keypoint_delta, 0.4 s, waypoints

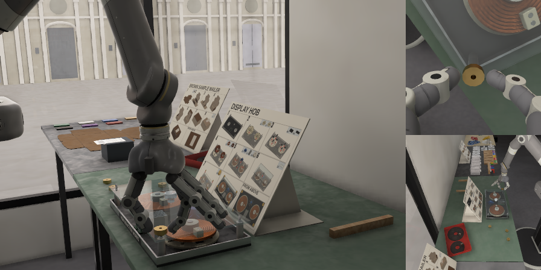R -101 354 900, 0 100 0, 99 0 -14, 31, tips 0 -28 176, 30 124 157, 0 26 178, -30 125 156. Base. Camera 1292, -1 19 98, 100 4 0

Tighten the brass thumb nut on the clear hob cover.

R500500500516500461483500539t500501500i500500500m500500500r500500500 B500500500
